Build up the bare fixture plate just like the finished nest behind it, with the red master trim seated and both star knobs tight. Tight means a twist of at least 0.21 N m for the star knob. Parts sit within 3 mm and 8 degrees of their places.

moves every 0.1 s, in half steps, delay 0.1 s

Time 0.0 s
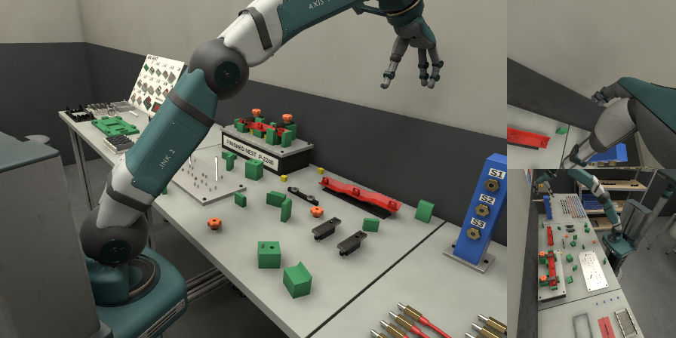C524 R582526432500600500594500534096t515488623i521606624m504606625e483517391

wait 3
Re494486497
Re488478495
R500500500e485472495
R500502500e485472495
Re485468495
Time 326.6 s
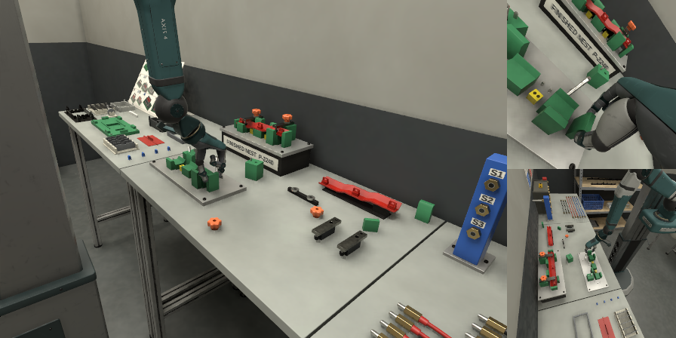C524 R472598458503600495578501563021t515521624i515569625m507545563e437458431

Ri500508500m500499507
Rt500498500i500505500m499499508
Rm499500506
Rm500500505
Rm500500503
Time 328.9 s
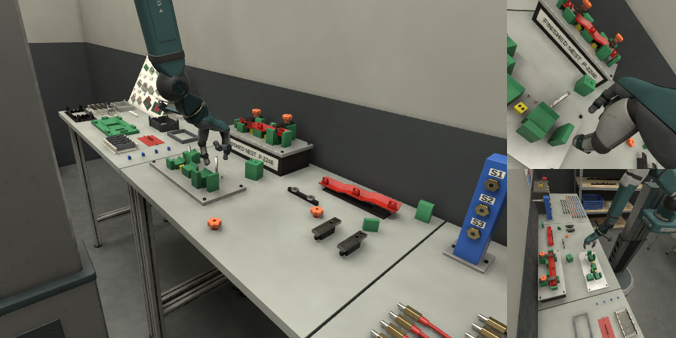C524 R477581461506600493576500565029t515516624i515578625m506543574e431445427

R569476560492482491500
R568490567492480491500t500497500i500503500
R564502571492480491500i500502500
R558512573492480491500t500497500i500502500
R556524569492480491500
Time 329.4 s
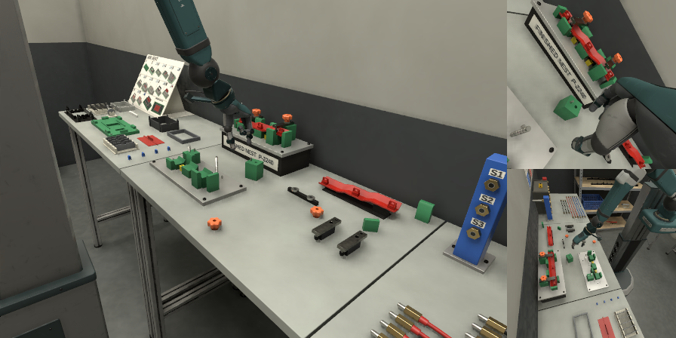C524 R495580479516598487562500578035t515512624i515581625m506543574e433453432

R551534561492482491500
R531550538496488493500
R512558516
R502548503
R501528502
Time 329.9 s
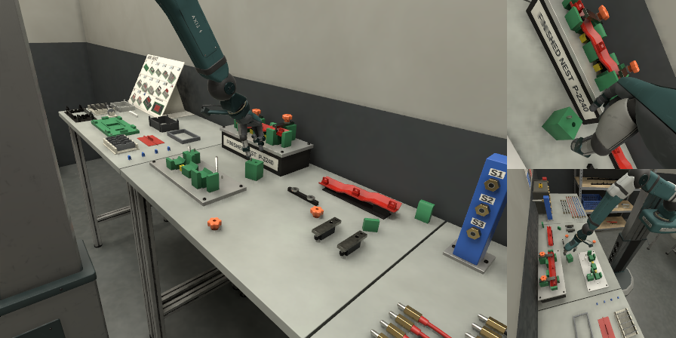C524 R502591486520597486556501583036t515511624i515582625m506543574e437467436

R499514503
R499508503
R499506503
hold
hold
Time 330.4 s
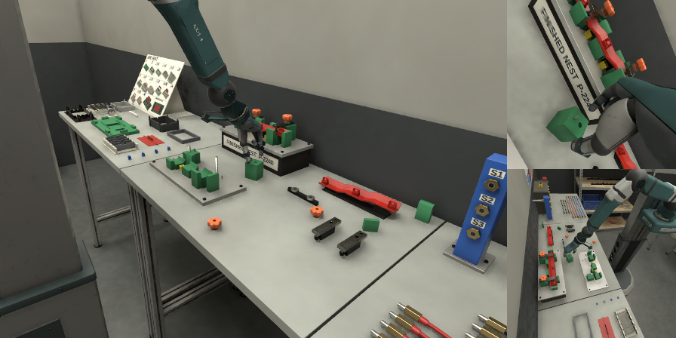C524 R502593487520597486556500583036t515511624i515582625m506543574e437469437

hold
R498502501
R498506501
R499510503
R499512503
R499510503
R499510503
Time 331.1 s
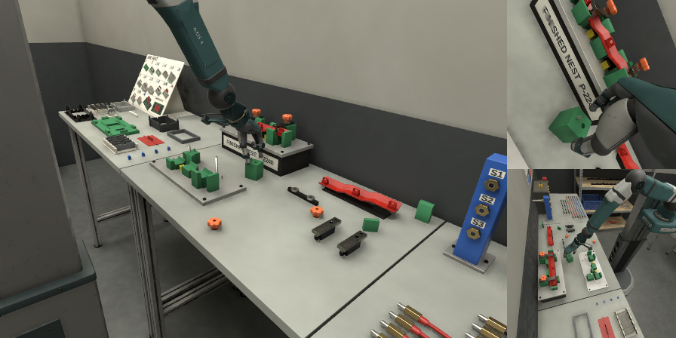C524 R501595487520597486556500583036t515511624i515582625m506543574e438471438

R498510501
R499512498
R499512498
R499512498
R500512500
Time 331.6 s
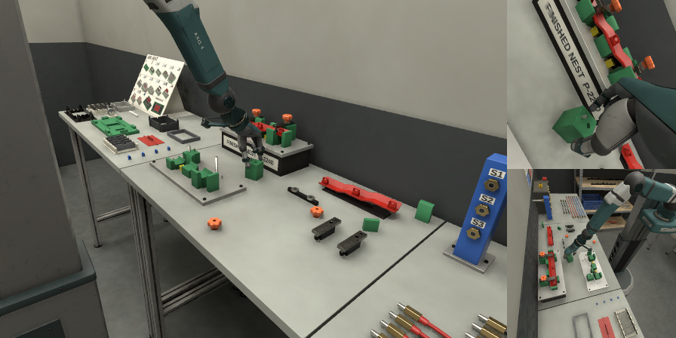C524 R501598487520597486556500583036t515511624i515582625m506543574e438474438

R500512500
hold
hold
hold
R500500500t501506500i500495500
hold
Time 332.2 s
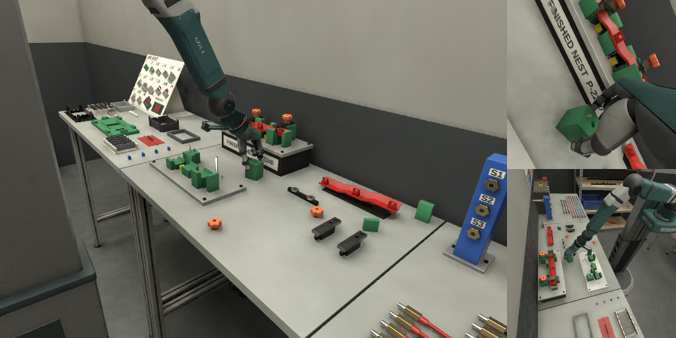C524 R501600487520597486556500583035t515512624i515581625m506543574e438475438

Ri500495500
Rt500504500i500495500
R500500500t500504500i500495500
Ri500495500
Rt500504500i500495500
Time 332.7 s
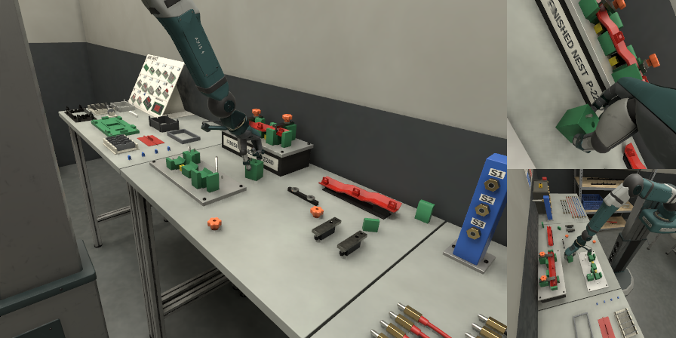C524 R501600487520597486556500583024t515519624i515573626m506543574e438475438

Rt500504500i500499500
Rt500504499i501495499
Rt500511497i501488497m500500497
Rt501518496i502480495
Rt501519496m500500497
Rt502519496i503480495m500500497
Rt502520495m500500497
Rt501520495m500500497
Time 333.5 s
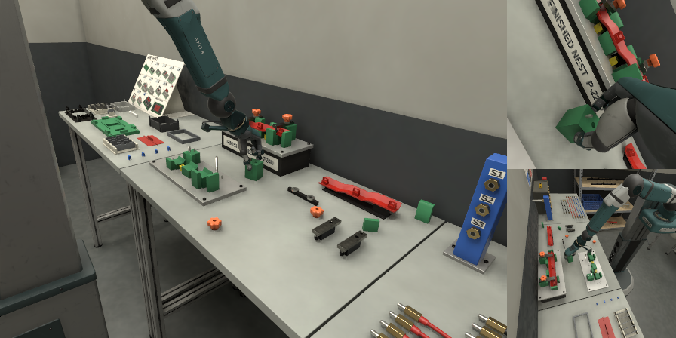C524 R501600487520597486556500583020t516521624i516570625m506544569e438475438

Ri502481495m500500497
hold
Rm500500497
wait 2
R500496500m500501498
R500488500
R500470500
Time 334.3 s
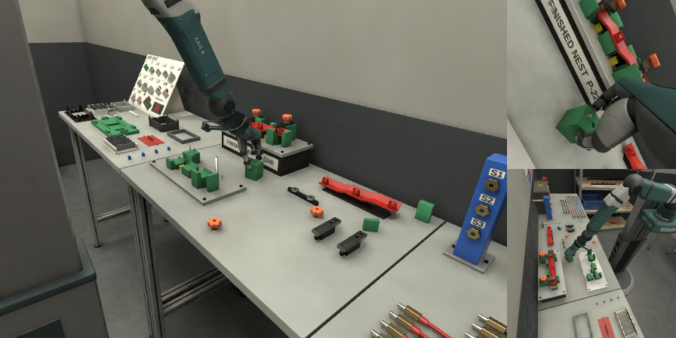C524 R501600487520597486556500583021t515521624i515570625m507544564e438475438

R499452498
R496430498
R490414499
R472410504500496500500
R452418509498492501500
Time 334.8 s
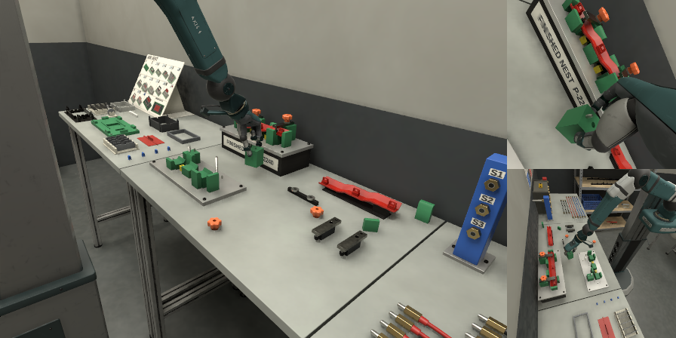C524 R499582487521597487555499583021t515521624i515570625m507545563e434459436

R431436512498490501500
R417452516500488500500
R408464516500486500500
R403470516498486501500
R401476520499484503500
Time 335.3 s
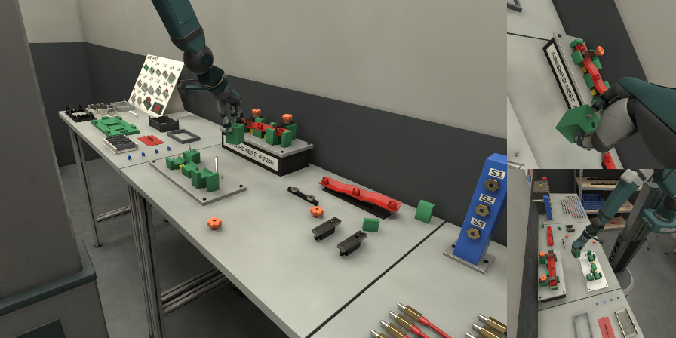C524 R481570490523597489547499588021t515521624i515570625m507545563e422444436

R399482526499484503500
R401488529500482500500
R401494532500482500500
R400496535501480502500
R400496535499480503500
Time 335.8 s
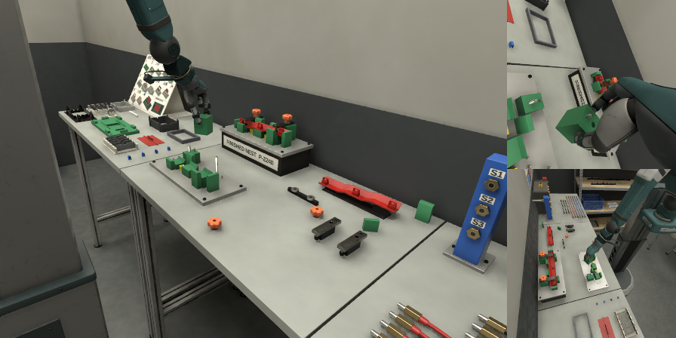C524 R456567496524597492533500594021t515521624i515570625m507545563e411437439

R403496535500480500500
R404496534500480500500
R404494534500480500500
R403494533500480500500
R411494530500480500500
